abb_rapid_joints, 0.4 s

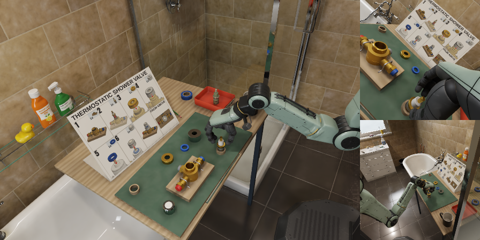R joints -15 6 116 -10 -86 13, 579 121 902, 0 -1 -100, 100 0 0, 38, tips 19 27 148, 30 85 150, 8 85 150, -14 49 79. Torso joints 669. Camera 342 872 1691, 36 -67 -65, -91 -41 -9
MoveAbsJ [-15.4,6.0,116.0,-9.5,-86.3,12.8], vmax, fine, tool0;
g_MoveTo 38.4;
Set_thumb [19.2,27.4,148.4];
Set_index [30.4,85.1,149.9];
Set_middle [7.9,84.8,149.6];
Set_ring [-13.6,48.5,79.4];
Set_torso [669.4];

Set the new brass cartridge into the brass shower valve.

MoveAbsJ [-15.2,5.6,115.5,-9.4,-85.1,12.9], vmax, fine, tool0;
g_MoveTo 38.8;
Set_thumb [19.2,27.5,148.4];
Set_index [30.6,85.0,149.8];
Set_middle [7.9,85.2,149.5];
Set_ring [-13.6,48.6,78.9];
